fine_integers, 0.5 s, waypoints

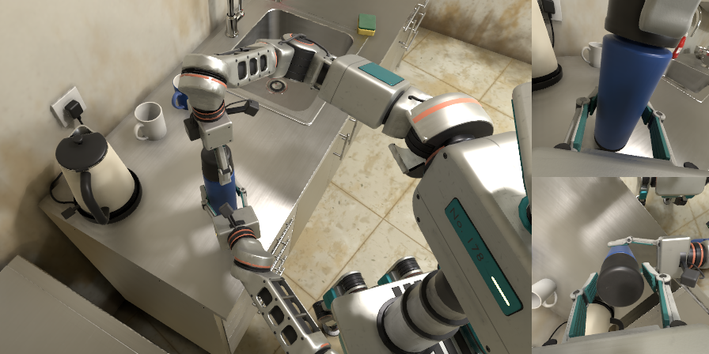R 530 -384 224, 0 0 -100, -19 98 0, 85. L 529 -395 95, 9 -96 -27, -100 -9 0, 71. Camera 581 158 990, -17 -52 -84, -96 27 2
52965,-38364,22361,3017,-31226,-53,8457,52940,-39490,9537,14899,-13540,11189,7140

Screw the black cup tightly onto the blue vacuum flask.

53010,-38395,22049,5053,-30967,-55,9019,52953,-39499,9536,14915,-13512,11149,6179
